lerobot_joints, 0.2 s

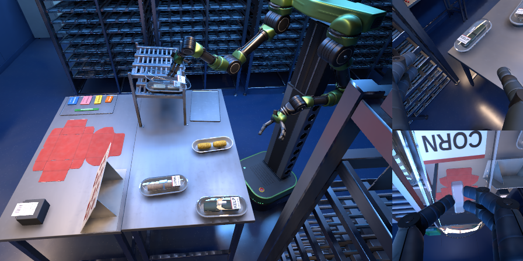R joints -2 50 79 -49 -109 -84, 767 -291 532, 47 -13 -88, 31 95 3, 9, tips 0 -12 144, 12 15 146, -12 14 146. L joints -6 -44 141 11 -45 81, 381 248 324, 73 46 -51, 32 -88 -34, 116, tips 0 68 146, 12 -66 147, -12 -66 147. Torso joints 833. Base. Camera 1182 935 1289, -31 -65 -69, -90 43 0
{"right_j1.pos": -2.3, "right_j2.pos": 50.2, "right_j3.pos": 78.9, "right_j4.pos": -49.1, "right_j5.pos": -109.5, "right_j6.pos": -84.0, "right_grip.pos": 8, "right_thumb_x.pos": 0.0, "right_thumb_y.pos": -12.1, "right_thumb_z.pos": 144.3, "right_index_x.pos": 11.5, "right_index_y.pos": 14.5, "right_index_z.pos": 146.1, "right_middle_x.pos": -11.5, "right_middle_y.pos": 14.4, "right_middle_z.pos": 146.2, "left_j1.pos": -6.5, "left_j2.pos": -43.6, "left_j3.pos": 140.5, "left_j4.pos": 10.5, "left_j5.pos": -45.1, "left_j6.pos": 81.3, "left_grip.pos": 92, "left_thumb_x.pos": 0.0, "left_thumb_y.pos": 67.6, "left_thumb_z.pos": 145.8, "left_index_x.pos": 11.5, "left_index_y.pos": -65.7, "left_index_z.pos": 146.6, "left_middle_x.pos": -11.5, "left_middle_y.pos": -66.3, "left_middle_z.pos": 147.0, "t1.pos": 833.2, "forward.pos": 0.0, "left.pos": 0.0, "turn_left.pos": 0.0}

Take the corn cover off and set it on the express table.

{"right_j1.pos": -5.3, "right_j2.pos": 43.8, "right_j3.pos": 80.2, "right_j4.pos": -48.9, "right_j5.pos": -109.5, "right_j6.pos": -78.8, "right_grip.pos": 0, "right_thumb_x.pos": 0.0, "right_thumb_y.pos": 14.0, "right_thumb_z.pos": 129.4, "right_index_x.pos": 11.5, "right_index_y.pos": -8.4, "right_index_z.pos": 135.2, "right_middle_x.pos": -11.5, "right_middle_y.pos": -9.4, "right_middle_z.pos": 134.3, "left_j1.pos": -6.5, "left_j2.pos": -43.6, "left_j3.pos": 140.5, "left_j4.pos": 10.5, "left_j5.pos": -45.1, "left_j6.pos": 81.3, "left_grip.pos": 92, "left_thumb_x.pos": 0.0, "left_thumb_y.pos": 67.0, "left_thumb_z.pos": 145.9, "left_index_x.pos": 11.5, "left_index_y.pos": -65.7, "left_index_z.pos": 146.4, "left_middle_x.pos": -11.5, "left_middle_y.pos": -66.3, "left_middle_z.pos": 147.1, "t1.pos": 833.2, "forward.pos": 0.0, "left.pos": 0.0, "turn_left.pos": 0.0}
